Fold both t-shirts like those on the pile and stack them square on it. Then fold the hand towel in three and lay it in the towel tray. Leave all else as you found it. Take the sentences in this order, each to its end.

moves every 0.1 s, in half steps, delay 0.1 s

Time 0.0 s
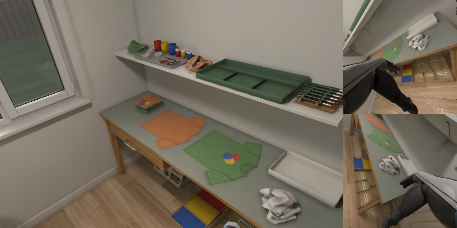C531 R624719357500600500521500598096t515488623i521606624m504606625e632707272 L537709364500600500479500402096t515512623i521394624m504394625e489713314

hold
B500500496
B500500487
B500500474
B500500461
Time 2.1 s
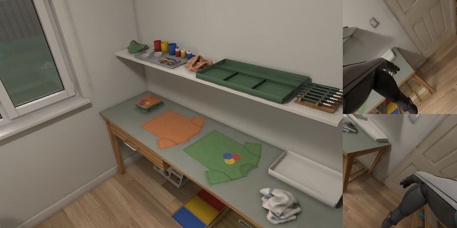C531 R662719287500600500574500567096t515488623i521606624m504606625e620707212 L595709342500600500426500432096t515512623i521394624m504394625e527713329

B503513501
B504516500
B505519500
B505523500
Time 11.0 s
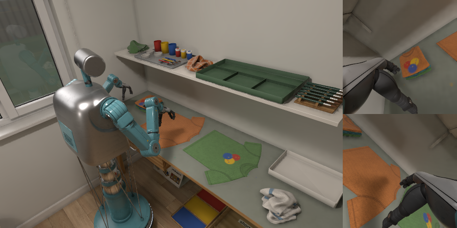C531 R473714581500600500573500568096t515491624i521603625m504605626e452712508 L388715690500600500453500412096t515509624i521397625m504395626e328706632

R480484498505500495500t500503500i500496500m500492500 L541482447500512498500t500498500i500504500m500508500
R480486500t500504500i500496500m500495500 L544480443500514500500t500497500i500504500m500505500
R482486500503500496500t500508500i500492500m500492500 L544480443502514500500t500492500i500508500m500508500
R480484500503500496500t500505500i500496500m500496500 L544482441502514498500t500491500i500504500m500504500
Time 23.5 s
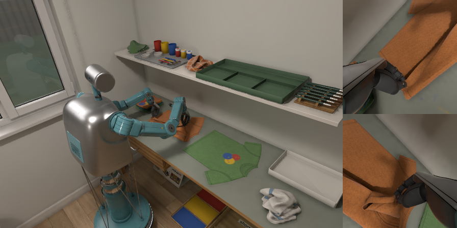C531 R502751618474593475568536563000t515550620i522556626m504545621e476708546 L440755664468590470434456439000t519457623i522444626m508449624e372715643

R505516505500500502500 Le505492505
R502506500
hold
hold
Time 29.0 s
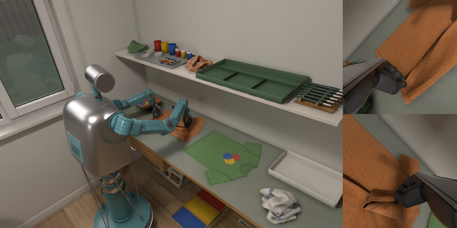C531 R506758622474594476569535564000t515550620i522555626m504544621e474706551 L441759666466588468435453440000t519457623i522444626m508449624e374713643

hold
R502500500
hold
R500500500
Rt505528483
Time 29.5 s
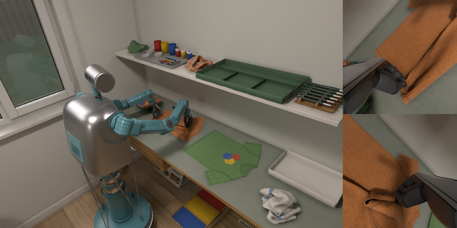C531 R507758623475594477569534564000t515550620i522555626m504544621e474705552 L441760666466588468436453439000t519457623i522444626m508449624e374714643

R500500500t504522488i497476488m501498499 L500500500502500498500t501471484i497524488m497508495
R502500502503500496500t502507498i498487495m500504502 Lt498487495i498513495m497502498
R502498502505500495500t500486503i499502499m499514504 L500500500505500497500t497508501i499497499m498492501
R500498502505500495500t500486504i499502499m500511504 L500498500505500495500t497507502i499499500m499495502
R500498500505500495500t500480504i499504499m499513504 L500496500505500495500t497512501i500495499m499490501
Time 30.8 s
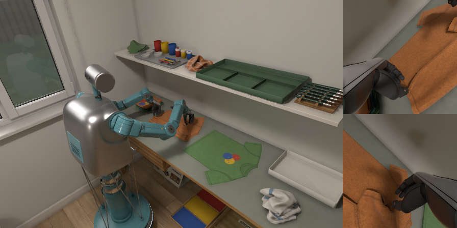C531 R512751627494600494573509568020t515529624i521564625m504564625e475710545 L446751670486598486429480433023t515472624i521435625m504434625e367717644

R498454487508500491500 L513454509511500488500
R494450476505500493500 L507452505508500489500
R492446466505500495500 L505448505510500490500
R493450464505500495500 L503454505508500491500
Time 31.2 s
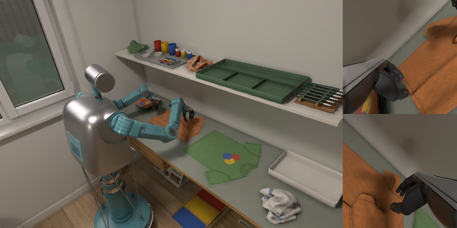C531 R512741625502600501573498568032t515524625i521570625m504570625e477712539 L449741673495600495428493431031t515476624i521430625m504430625e366716646

R494460468 L502464502505500493500
R498476481500500498500e512494482 L500480500
R499490494500500500500 L500492500
hold
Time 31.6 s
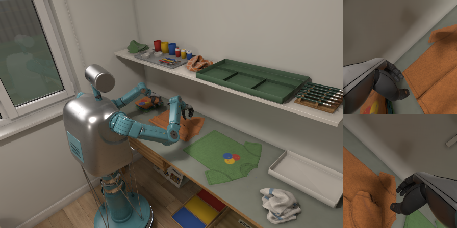C531 R511732619504600504573494568032t515523625i521570625m504571625e480712533 L449733673501600500427500431031t515476624i521430625m504430625e366715647

hold
hold
R496500497 B501500500
R493500493 B504500500
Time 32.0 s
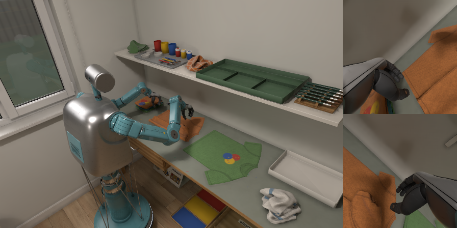C531 R511732619504600504573495568032t515523625i521570625m504571625e480712533 L449733673500600499427500431031t515476624i521430625m504430625e366715647

R490502488 B507500500
R486502487 B510500500
R483500482 B512500500
R481500480 B513500500
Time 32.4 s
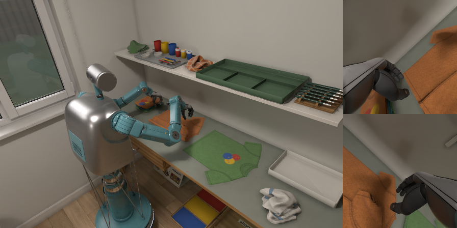C531 R510732619504600504573494568032t515523625i521570625m504571625e482713533 L452733676500600499427500431032t515476624i521430625m504430625e368715649

R481500480 B514500500
R481502482 B513500500
R485500485 B511500500
R488500487 B508500500
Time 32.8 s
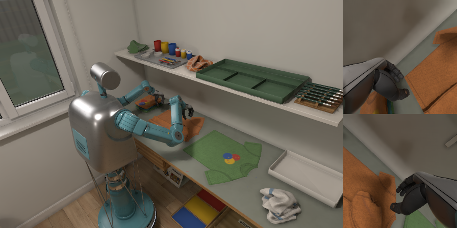C531 R511732619504600504573494568032t515523625i521570625m504571625e486715534 L456733680500600499427500431032t515476624i521430625m504430625e372715653

R491500492 L500500500502500500500 B505500500
L500500500
hold
hold
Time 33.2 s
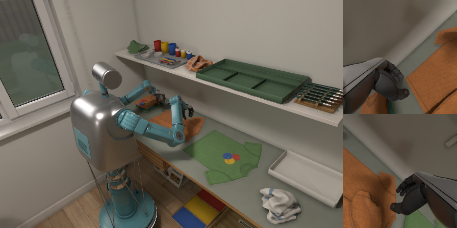C531 R511732619504600504573495568032t515523625i521570625m504571625e488716534 L457733682500600500427500431032t515476624i521430625m504430625e374715655

R500506500e495510503 L500506500
R502522500e488534508 L502522502e508530491
R500540500e485558513 L500540502e513554486
R500552500e485568513 L500552500e513566488
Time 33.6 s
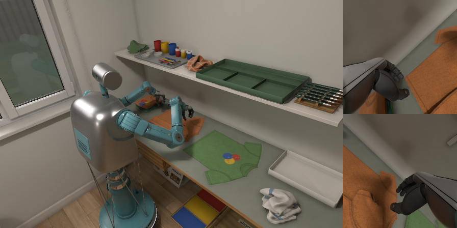C531 R511735619504600504573495568032t515523625i521570625m504571625e486719535 L457736681500600500427500431032t515476624i521430625m504430625e374717654

R500552502e485570513 L500554500500500502500e512564490
R500548500e485566515 L500548500e512562490
R500536500e488560518 L500536500500500500500e514558492
R500518500e492548521 L500518500e515546495
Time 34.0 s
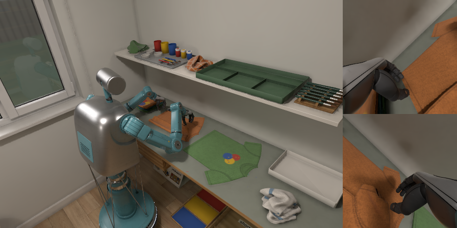C531 R511746619504600503573495568032t515523625i521570625m504571625e483734537 L457747682499600500427499431032t515476624i521430625m504430625e377731652

Re493526515 L500502500e511522496
hold
hold
L500504498500500500500
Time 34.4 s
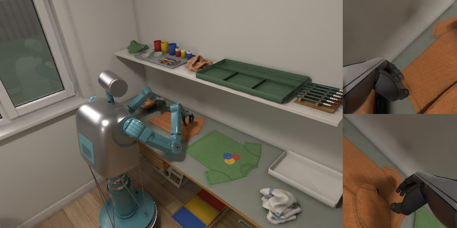C531 R511747619504600504573494568032t515523625i521570625m504571625e482740540 L457748682500600500427500431032t515476624i521430625m504430625e379737651

R500502500
R496502497 L500502500
R485502495 L505504507
R469508490498500502500 L510508512e500490512
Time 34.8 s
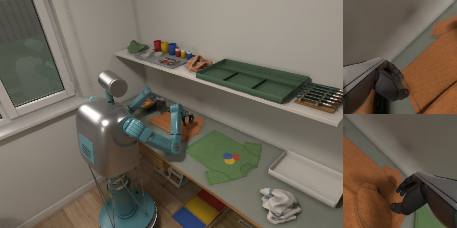C531 R510747619504600504573495568032t515523625i521570625m504571625e482740540 L457748682500600500427500431032t515476624i521430625m504430625e379737651

R458512488497500504500 L519510518e500482518
R454516487497500504500 L522514521e505484515
R460520488497500506500 L522514523e511486508
R469522492495500505500 L522514521e508484510
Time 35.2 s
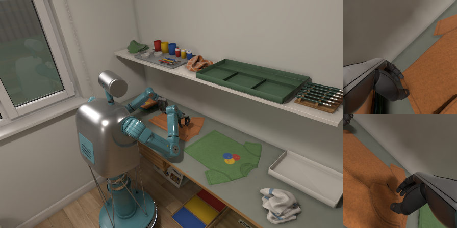C531 R501750616502600502573497568032t515523625i521570625m504571625e479743538 L461751685500600500427500431032t515476624i521430625m504430625e380734653

R482524500 L522512521e505480515
R493528505 L520514520e508482512
R502530509 L519512518
R509528508 L519510516
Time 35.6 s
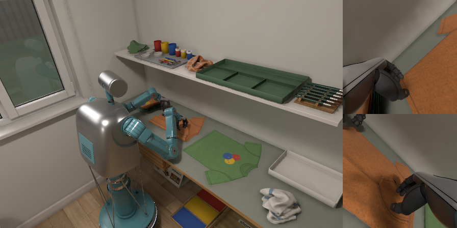C531 R498756616500600500573500568032t515523625i521570625m504571625e476745537 L466754690500600500427500431032t515476624i521430625m504430625e382730656

R514518511 L515510515
R518508514 L514508513
R520502520 L512506511
R524500525 L509506506
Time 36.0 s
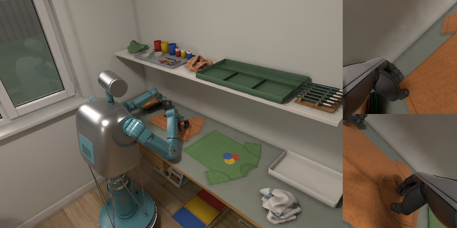C531 R501759619500600500573500568032t515523625i521570625m504571625e476745538 L469755693500600500427500431032t515476624i521430625m504430625e385728656

R527502528 L505504505
R531500530 L504502503
R535500531
R538498534
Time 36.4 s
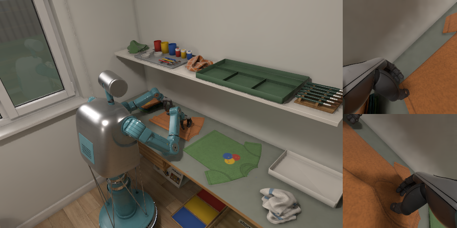C531 R507759625500600500573500568032t515523625i521570625m504570625e477743542 L470756693500600500427500431032t515476624i521430625m504430625e386727656

R538500534
R538500534
R540500534e522468525
R542498537e528460524
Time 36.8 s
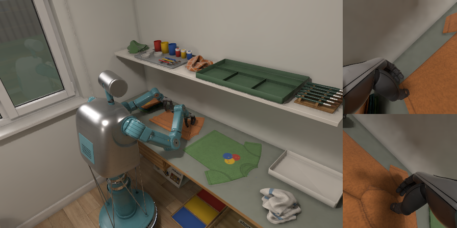C531 R515759632500600500573500568032t515523625i521570625m504570625e480738549 L470756694500600500427500431032t515476624i521430625m504430625e386727655

R545486539e524454533
R546472544
R546472544
R544482543
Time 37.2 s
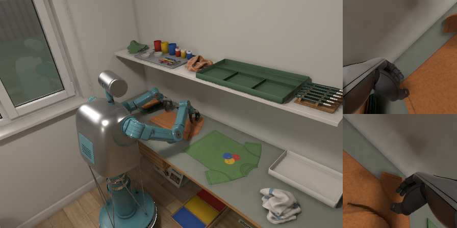C531 R525755641500600500573500568032t515523625i521570625m504570625e484728556 L470756694500600500427500431032t515476624i521430625m504430625e386727655

R543492541
R538500536
R528504526
R519506518
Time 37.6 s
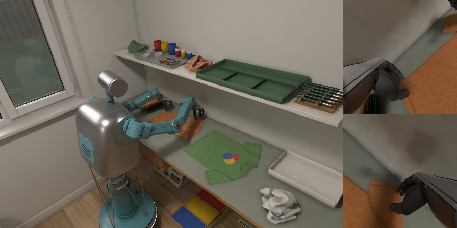C531 R533754649500600500573500568032t515523625i521570625m504570625e485717566 L470756694500600500427500431032t515476624i521430625m504430625e386727655

R510504510
R504502503500500500500
hold
hold
R489494486
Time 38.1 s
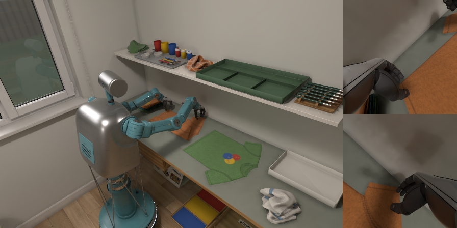C531 R535755650500600500573500568032t515523625i521570625m504570625e484713569 L470756694500600500427500431032t515476624i521430625m504430625e386727655

R478486469
R465482450
R457478441 L500500500
R452484435
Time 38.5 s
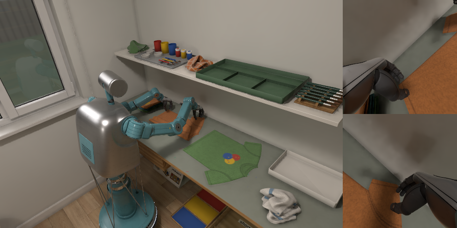C531 R531752645500600500573500568032t515523625i521570625m504571625e486721562 L470756694500600500427500431032t515476624i521430625m504430625e386727655

R450492435
R446498432500500502500
R442500430e498542436
R440504429
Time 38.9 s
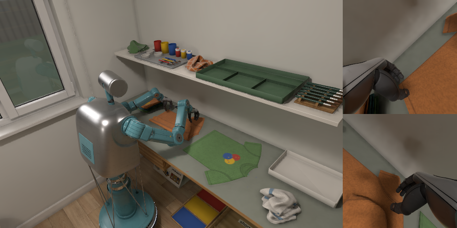C531 R520750631501600501573499568032t515523625i521570625m504571625e486732549 L470756694500600500427500431032t515476624i521430625m504430625e386727655

R443510436
R453514448
R465518459
R477526473
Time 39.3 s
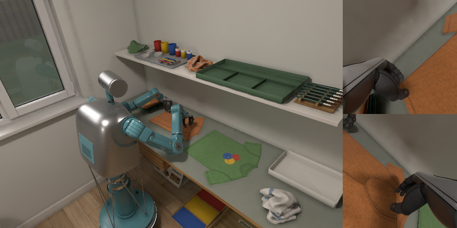C531 R509751618500600501573499568032t515523625i521570625m504571625e484739537 L470756694500600500427500431032t515476624i521430625m504430625e386727656

R487534485
R493534495
R496528499
R498516502
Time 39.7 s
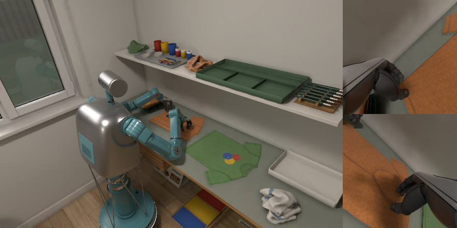C531 R505757614500600500573500568032t515523625i521570625m504571625e481743532 L470756694500600500427500431032t515476624i521430625m504430625e386727656

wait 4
R502500500
hold
hold
hold
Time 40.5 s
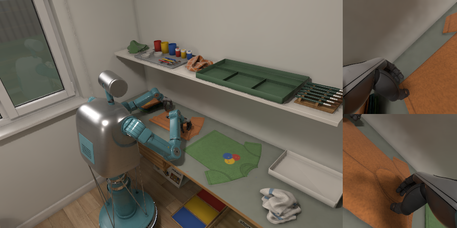C531 R505759614500600500573500568032t515523625i521570625m504571625e480744532 L470756694500600500427500431032t515476624i521430625m504430625e386727656

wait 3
R500502500
R498502498
R493502495
R490502490
R488502489
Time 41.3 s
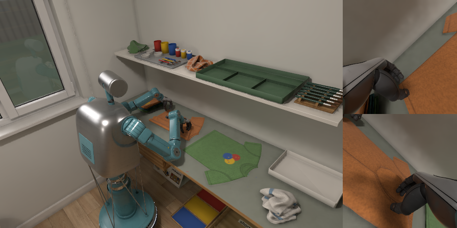C531 R504760613500600500573500568032t515523625i521570625m504571625e480744531 L470756694500600500427500431032t515476624i521430625m504430625e386727656

R488502489
R488502487
R488502487
R488500489
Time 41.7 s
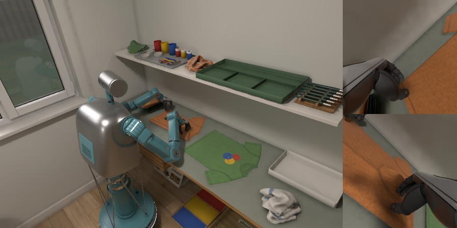C531 R502760611500600500573500568032t515523625i521570625m504571625e479745529 L470756694500600500427500431032t515476624i521430625m504430625e386727656

R488502489
R488502487
R492502490
R494500497
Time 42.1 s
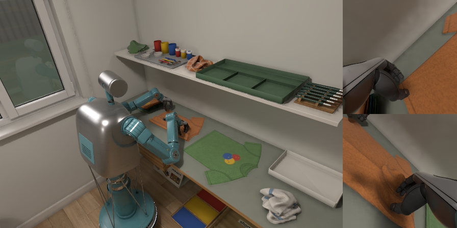C531 R499760608500600500573500568032t515523625i521570625m504571625e478746527 L470756694500600500427500431032t515476624i521430625m504430625e386727656

R498500500
hold
hold
R502486502500498500500
R503470505
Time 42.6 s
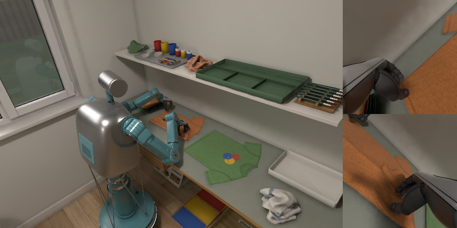C531 R499760608500600500573500568032t515523625i521570625m504571625e478746527 L470756694500600500427500431032t515476624i521430625m504430625e386727656

R507458507500496500500
R514458511500494500500t500501500i500499500m500499500
R521466518500490500500
R527478528500486500500t500502500
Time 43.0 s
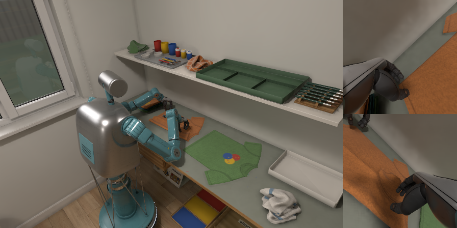C531 R500753610500600500571500570032t515523625i521570625m504570625e481743530 L470756694500600500427500431032t515476624i521430625m504430625e386727656

R544484545500482500500t500501500i500499500m500499500
R561488563500480500500t500501500
R571492575500478500500i500499500m500499500
R574494580500478498500t500501500 Li500501500m500501500
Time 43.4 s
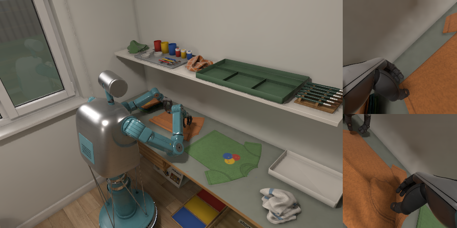C531 R509749619500600500562501578029t515525625i521569625m504569625e486737538 L470756694500600500427500431032t515476624i521430625m504430625e386727656

R573496575502480498500t500505499i500497500m500499500 L500502502
R570500567502482498500t500501500i500499500m500499500 L500504502t500499500
R562510557502484498500m500499500 L502506502t501495499i500502499m500501499
R555520552502486498500 L504508503t500498500i500501500m500502500
